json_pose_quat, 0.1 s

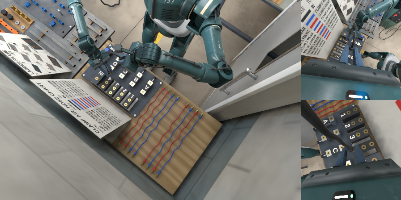R 494 -61 133, 11 60 -79, 98 -19 0, 26. L 458 71 441, 16 -60 -79, -97 -26 0, 14. Base. Camera 640 366 1208, -15 -12 -98, -62 79 0
{"right": {"position": [0.494, -0.061, 0.133], "rotation": [0.206, -0.730, -0.604, -0.246], "gripper": 0.026}, "left": {"position": [0.458, 0.071, 0.441], "rotation": [0.201, 0.750, -0.575, 0.258], "gripper": 0.014}, "base": [0.000, 0.000, 0.000]}

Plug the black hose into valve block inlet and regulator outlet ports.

{"right": {"position": [0.494, -0.059, 0.133], "rotation": [0.202, -0.732, -0.602, -0.246]}, "left": {"rotation": [0.201, 0.750, -0.575, 0.259], "gripper": 0.000}}
